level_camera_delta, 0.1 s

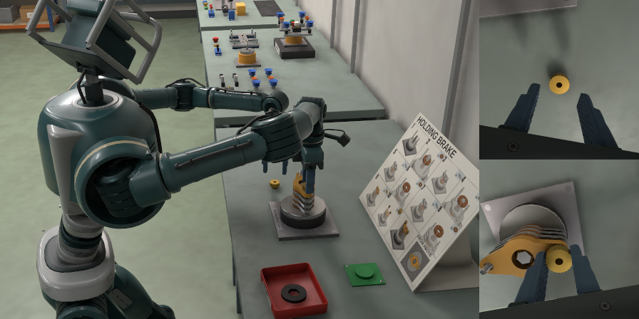R 165 744 1296, 0 100 0, 11 0 -99, 28. L 94 818 1523, 1 100 0, -97 0 23, 47. Base. Camera 883, -1 46 89, 100 1 0

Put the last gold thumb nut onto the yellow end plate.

R500500500500554500472 L500509500 B500500500
